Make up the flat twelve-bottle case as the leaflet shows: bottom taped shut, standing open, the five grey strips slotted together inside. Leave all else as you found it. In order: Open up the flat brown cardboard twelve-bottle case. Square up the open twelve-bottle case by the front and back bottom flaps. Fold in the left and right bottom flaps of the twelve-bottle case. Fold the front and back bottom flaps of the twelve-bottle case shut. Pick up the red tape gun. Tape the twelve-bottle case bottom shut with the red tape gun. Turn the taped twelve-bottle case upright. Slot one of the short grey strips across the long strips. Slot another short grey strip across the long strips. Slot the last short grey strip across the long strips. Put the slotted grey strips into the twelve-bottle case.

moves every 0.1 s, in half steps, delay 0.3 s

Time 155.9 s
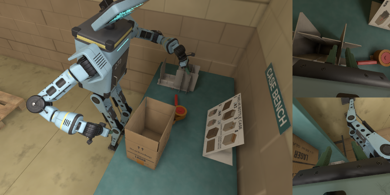C546 R444743407524582552409500541060e361676403 L600715535550584481465500406033e528675608

L420500552500570502500
L418502553500572502500
L420502552498572502500
L420502552498570502500
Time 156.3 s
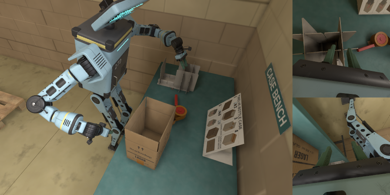C546 R444743407524582552409500541060e361676403 L589707542541584466435500424035e521666621

L418502553498570502500
L417502557498572502500
L417500559500574502500
L417500557500572502500
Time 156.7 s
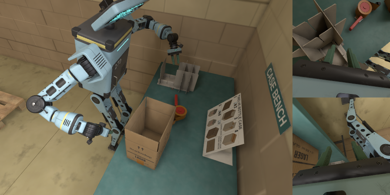C546 R444743407524582552409500541060e361676403 L571707554518584449406500467035e508653635

L431502550498558502500
L450502537498544502500
L471502521500524502500
hold
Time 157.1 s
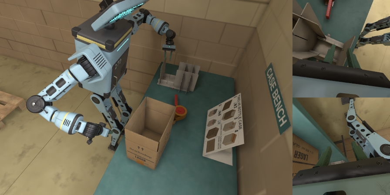C546 R444743407524582552409500541060e361676403 L553707566490584447402501519035e500642640

L500500502502502500500
hold
L500500500500500500500
L500504500500500500495
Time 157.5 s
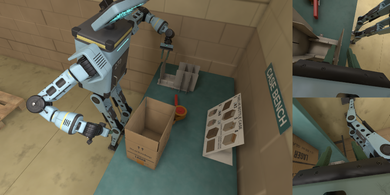C546 R444743407524582552409500541060e361676403 L548707570482584448406500534035e498639641

L498530498
L499558494
L499564496
L500552498
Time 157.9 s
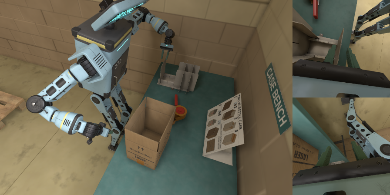C546 R444743407524582552409500541060e361676403 L548708570482584449406500534030e498640641

L500530500
L500510500
hold
L500500500500500500470
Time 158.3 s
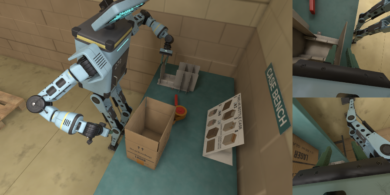C546 R444743407524582552409500541060e361676403 L548720569481584449406500534030e501645640

hold
hold
hold
hold
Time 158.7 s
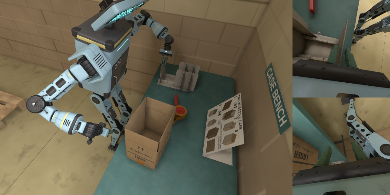C546 R444743407524582552409500541060e361676403 L548721569482584449406500534016e501646640

hold
L498488500
L502472498
L504446499
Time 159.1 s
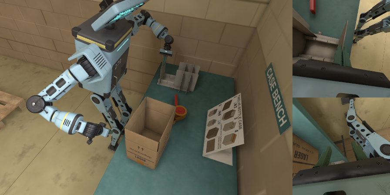C546 R444743407524582552409500541060e361676403 L548721569483584449406501534002e501646640

L504426499
L504408499
L502394498
L502388500
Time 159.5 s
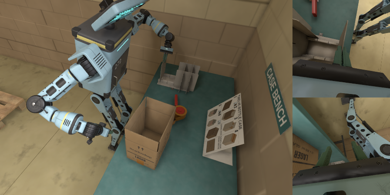C546 R444743407524582552409500541060e361676403 L549712568482584449406500534002e500644640

L502390500
L502392498500498500500
L507396497500496500500
L524418491500482502500
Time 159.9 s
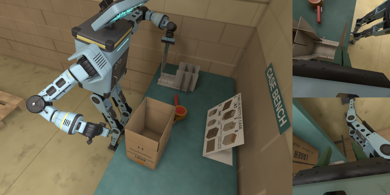C546 R444743407524582552409500541060e361676403 L549686568482584449406500534002e497636642

L547444481498464502500
L567476472498448500500
L580496469500438498500
L584502468500432498500e534528482
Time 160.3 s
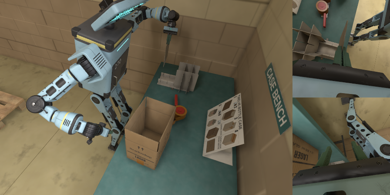C546 R444743407524582552409500541060e361676403 L554667566489584447402500520002e500639640

L584502468500432498500e539526477
L583502470500432498500
L585502472500432498500
L585504474500432498500
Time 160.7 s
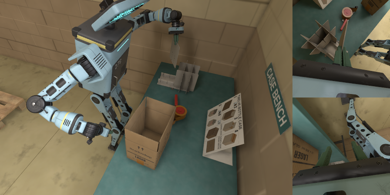C546 R444743407524582552409500541060e361676403 L570667561512584447403499477002e506644637

L583504474500432498500
L580502475501434496500
L576504476502436498500
L563504482502446498500
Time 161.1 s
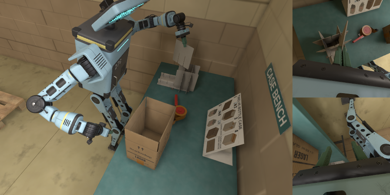C546 R444743407524582552409500541060e361676403 L588667555536584459426499433002e517651629

L544502486500462498500
L522500494500480498500
L506500499
hold
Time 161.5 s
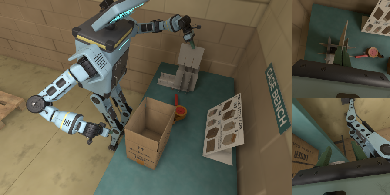C546 R444743407524582552409500541060e361676403 L603668550550584479461500408002e530656616

L500502500500500500500
hold
L504504499
L506508499
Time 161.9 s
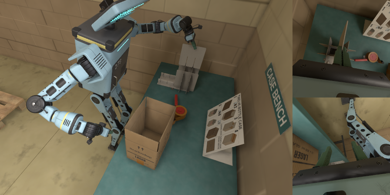C546 R444743407524582552409500541060e361676403 L605668550551584482466500406002e532656613

L506514499502500502500
L504520499
L502524498
L502528500
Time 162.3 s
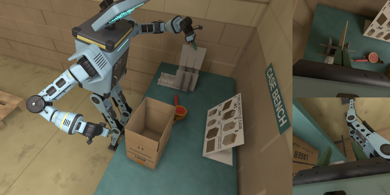C546 R444743407524582552409500541060e361676403 L606669550551584482467500406002e532656612

L500540502
L498556502e485512513
L500566500
L500568500
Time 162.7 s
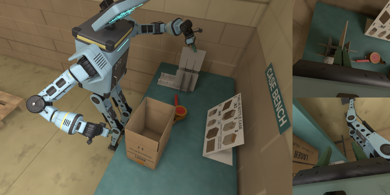C546 R444743407524582552409500541060e361676403 L606675549551584482467500406002e532658612

L498564500
L500550500
L500536500
L498528500
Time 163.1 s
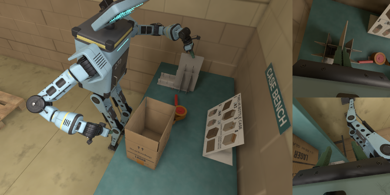C546 R444743407524582552409500541060e361676403 L606690550551585482467500406002e529662615

L498520500
L500514500
hold
L500502500
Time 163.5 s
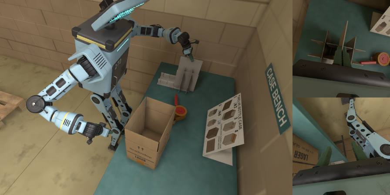C546 R444743407524582552409500541060e361676403 L606697549551584482467500406002e527665615

hold
hold
L500512500
L500526500
L500542500
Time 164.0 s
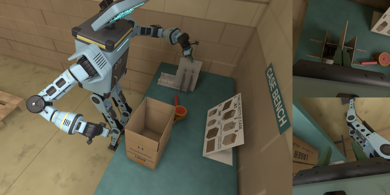C546 R444743407524582552409500541060e361676403 L606699550551584482467500406002e527666615

L500552500
L498558500
L498556500
L500548500
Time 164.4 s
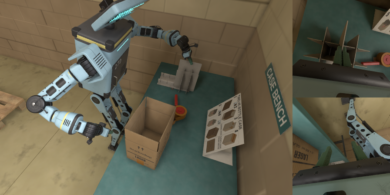C546 R444743407524582552409500541060e361676403 L606706550551584483467500406002e526668615

L500538498
L498528498
L498520500
hold
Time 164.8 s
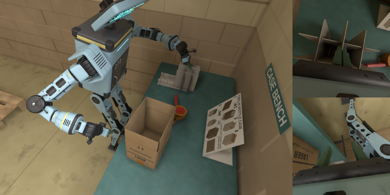C546 R444743407524582552409500541060e361676403 L606717550551584482467500406002e524672615

L500502500500500500523
L500500500
hold
hold
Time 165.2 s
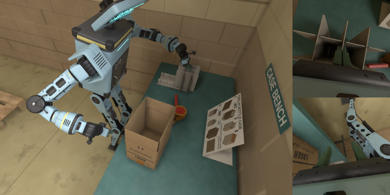C546 R444743407524582552409500541060e361676403 L606720550551584482467500406002e524674614

L500498500
L500482500
L500460500500502500540e505478507
L500440498502508500540
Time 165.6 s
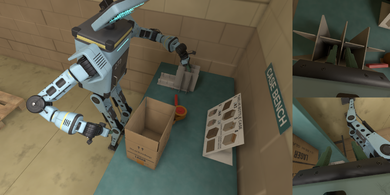C546 R444743407524582552409500541060e361676403 L606720549551584482467500406025e524674614

L499434496504518501540
L496458491507540504540
L494486487511562506533
L493500486511570508500
